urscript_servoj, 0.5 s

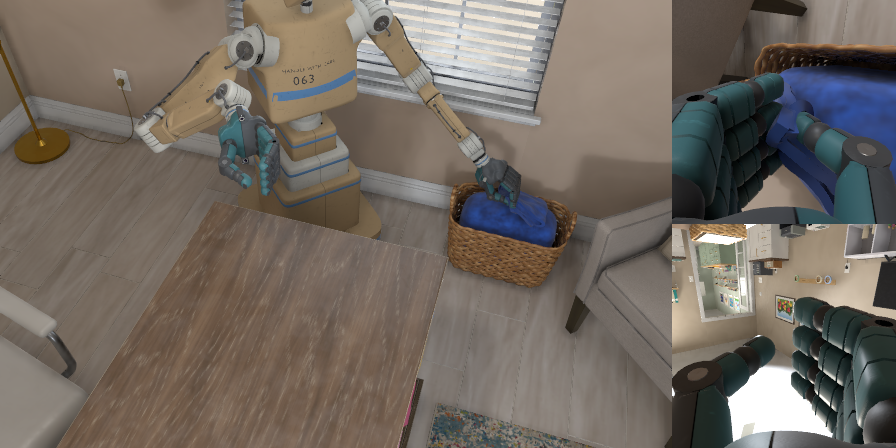R joints 39 69 119 28 -69 -43, 685 -426 1143, 98 -18 -13, 18 98 0, 17, tips 0 -23 180, 43 20 184, 14 20 184, -14 20 184, -43 20 184. L joints 0 33 65 -1 -23 60, 482 634 418, 61 41 -68, -46 -52 -72, 3, tips 0 18 179, 43 -11 183, 14 -11 183, -14 -11 183, -43 -11 183. Torso joints 324. Camera 1728 -751 2145, -61 31 -73, 45 89 0
servoj([0.6839, 1.2044, 2.0692, 0.4856, -1.1961, -0.7503]) # right
rq_move(228) # right
set_thumb([0.000, -0.023, 0.180]) # right
set_index([0.043, 0.020, 0.184]) # right
set_middle([0.014, 0.020, 0.184]) # right
set_ring([-0.014, 0.020, 0.184]) # right
set_little([-0.043, 0.020, 0.184]) # right
servoj([0.0086, 0.5776, 1.1341, -0.0216, -0.3972, 1.0440]) # left
rq_move(250) # left
set_thumb([0.000, 0.018, 0.179]) # left
set_index([0.043, -0.011, 0.183]) # left
set_middle([0.014, -0.011, 0.183]) # left
set_ring([-0.014, -0.011, 0.183]) # left
set_little([-0.043, -0.011, 0.183]) # left
set_torso([0.324])

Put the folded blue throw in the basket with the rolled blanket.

rq_move(227) # right
set_thumb([0.000, -0.024, 0.180]) # right
set_index([0.043, 0.019, 0.184]) # right
set_ring([-0.014, 0.021, 0.184]) # right
set_little([-0.043, 0.019, 0.184]) # right
servoj([0.0052, 0.5690, 1.1408, -0.0375, -0.3969, 1.0387]) # left
rq_move(254) # left
set_thumb([0.000, 0.007, 0.175]) # left
set_index([0.043, -0.005, 0.181]) # left
set_middle([0.014, -0.005, 0.181]) # left
set_ring([-0.014, -0.005, 0.181]) # left
set_little([-0.043, -0.005, 0.181]) # left
